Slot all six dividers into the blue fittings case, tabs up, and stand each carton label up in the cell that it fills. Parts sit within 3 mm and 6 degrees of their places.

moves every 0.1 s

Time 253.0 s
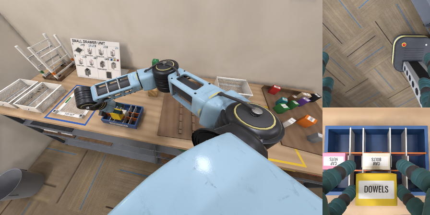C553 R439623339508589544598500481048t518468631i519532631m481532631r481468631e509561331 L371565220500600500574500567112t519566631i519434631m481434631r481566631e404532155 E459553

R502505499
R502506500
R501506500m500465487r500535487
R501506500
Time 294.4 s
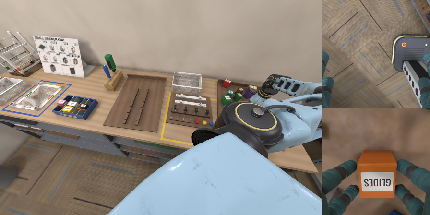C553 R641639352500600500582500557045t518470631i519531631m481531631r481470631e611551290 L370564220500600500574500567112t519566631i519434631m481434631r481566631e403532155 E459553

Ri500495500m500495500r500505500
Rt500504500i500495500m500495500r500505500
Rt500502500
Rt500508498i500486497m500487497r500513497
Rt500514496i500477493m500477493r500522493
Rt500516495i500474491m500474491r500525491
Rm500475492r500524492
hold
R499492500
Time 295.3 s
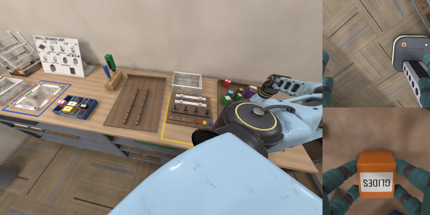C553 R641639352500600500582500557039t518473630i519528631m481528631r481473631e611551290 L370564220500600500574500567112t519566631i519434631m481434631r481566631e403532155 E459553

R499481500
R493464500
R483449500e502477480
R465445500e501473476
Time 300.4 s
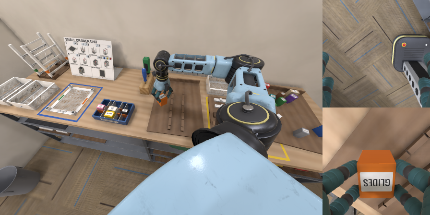C553 R504617358500600500582500557039t518473630i519528631m481528631r481473631e577558334 L370565220500600500574500567112t519566631i519434631m481434631r481566631e404532155 E459553

B551543500
B548541500
B545538500
B540534500
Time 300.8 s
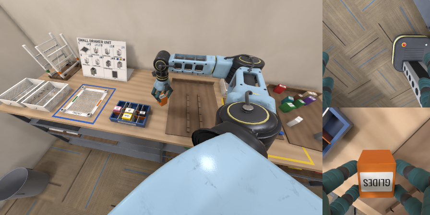C553 R504617358500600500582500557039t518473630i519528631m481528631r481473631e578558334 L371565220501600500574500567112t519566631i519434631m481434631r481566631e405532155 E459553

B535530500
B530525501
B525521501
B518515500
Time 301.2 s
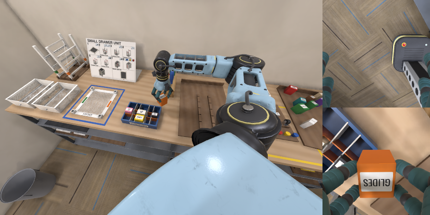C553 R505617358500600500582500557039t518473630i519528631m481528631r481473631e578558334 L371565220501600500574500567112t519566631i519434631m481434631r481566631e405532155 E459553

B511510500
B505504500
hold
hold
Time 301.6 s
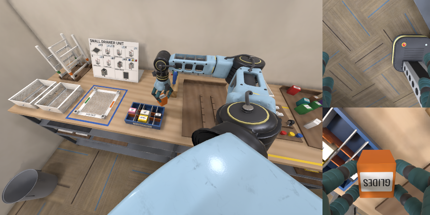C553 R505617358500600500582500557039t518473630i519528631m481528631r481473631e578558334 L371564220500600500574500567112t519566631i519434631m481434631r481566631e405532155 E459553

hold
hold
hold
Rt500514496
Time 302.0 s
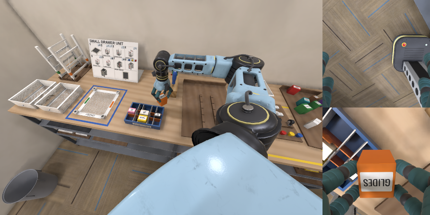C553 R504617358500600500582500557039t518473630i519528631m481528631r481473631e577558334 L370565220500600500574500567112t519566631i519434631m481434631r481566631e404532155 E459553

hold
hold
R490499500500506500500
R476499501500513500500
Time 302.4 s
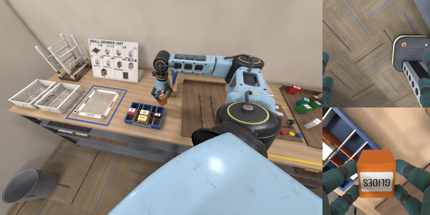C553 R503617358500600500583500556039t518473630i519528631m481528631r481473631e576558334 L370564220500600500574500567112t519566631i519434631m481434631r481566631e404532155 E459553

R456498503500522500500
R440499504500530500500
R429500504500536500500
R424501504501539500500
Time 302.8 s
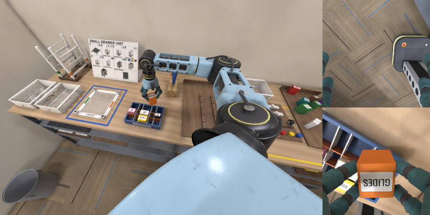C553 R489617359501600499594500533039t518473630i519528631m481528631r481473631e559562340 L370564220500600500574500567112t519566631i519434631m481434631r481566631e404532155 E459553

R425506503501538501500
R431513502502535501500
R450519501502526501500
R470521501502516501500
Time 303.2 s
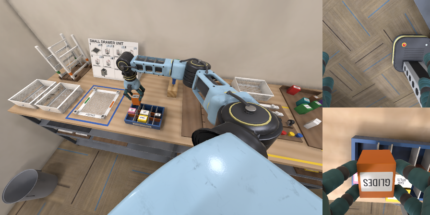C553 R463621361501600499599499487039t518473630i519528631m481528631r481473631e536566340 L370565220500600500574500567112t519566631i519434631m481434631r481566631e405532155 E459553

R488515500
R497508500501503501500
hold
hold
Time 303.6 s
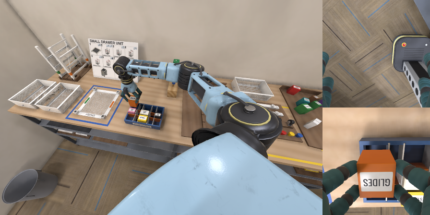C553 R459625361500600500598500481039t518473630i519528631m481528631r481473631e533567339 L370564220500600500574500567112t519566631i519434631m481434631r481566631e404532155 E459553

hold
hold
R501500500
R501503500499500500500
R501505500
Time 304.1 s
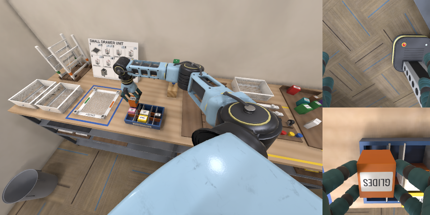C553 R459626361500600500598500481039t518473630i519528631m481528631r481473631e532568339 L370564220500600500574500567112t519566631i519434631m481434631r481566631e404532155 E459553

R501506500
R501506500
R501506500
R501506500
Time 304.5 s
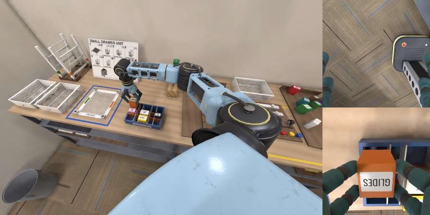C553 R459628361500600499598499481039t518473630i519528631m481528631r481473631e532569339 L370565220500600500574500567112t519566631i519434631m481434631r481566631e404532155 E459553

R501506500
R501506500
R501507499
R501507499
